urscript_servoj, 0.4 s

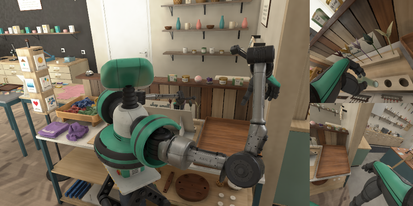R joints 87 69 -22 102 -86 114 -143, 362 -343 604, -1 26 -97, 100 0 -1, 96, tips 15 -12 123, 21 106 124, 4 106 125, -13 107 122, -28 104 102. L joints 73 42 -79 54 42 -72 81, 630 441 151, -1 1 -100, -50 -87 0, 15, tips 16 -31 124, 23 -60 125, 5 -64 125, -10 -41 57, -21 -40 52. Torso joints 354. Base. Camera -322 -779 924, 47 79 -40, 85 -53 -5
servoj([1.5223, 1.2101, -0.3842, 1.7865, -1.5095, 1.9954, -2.4975]) # right
rq_move(0) # right
set_thumb([0.015, -0.012, 0.123]) # right
set_index([0.021, 0.106, 0.124]) # right
set_middle([0.004, 0.106, 0.125]) # right
set_ring([-0.013, 0.107, 0.122]) # right
set_little([-0.028, 0.104, 0.102]) # right
servoj([1.2707, 0.7253, -1.3716, 0.9404, 0.7322, -1.2635, 1.4058]) # left
rq_move(214) # left
set_thumb([0.016, -0.031, 0.124]) # left
set_index([0.023, -0.060, 0.125]) # left
set_middle([0.005, -0.064, 0.125]) # left
set_ring([-0.010, -0.041, 0.057]) # left
set_little([-0.021, -0.040, 0.052]) # left
set_torso([0.354])
set_base([0.000, 0.000, 0.0000])

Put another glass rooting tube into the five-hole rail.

servoj([1.5182, 1.2135, -0.3824, 1.7895, -1.5073, 1.9928, -2.4973]) # right
servoj([1.3789, 0.7937, -1.3249, 1.0271, 0.7963, -1.4183, 1.3870]) # left
rq_move(254) # left
set_thumb([0.017, -0.050, 0.118]) # left
set_index([0.022, -0.050, 0.122]) # left
set_middle([0.005, -0.053, 0.121]) # left
set_ring([-0.010, -0.043, 0.056]) # left
set_little([-0.021, -0.041, 0.051]) # left
set_base([0.000, 0.000, -0.0001])
